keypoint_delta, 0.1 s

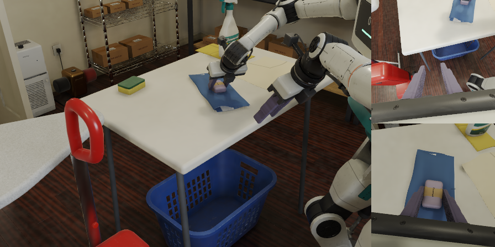R 101 660 1376, -17 74 65, 97 0 25, 47. L 189 515 893, -36 82 45, 78 0 63, 40. Camera 687, -2 51 86, 100 3 0

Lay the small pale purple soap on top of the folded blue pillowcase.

R500501500487501496514501503 L500500500
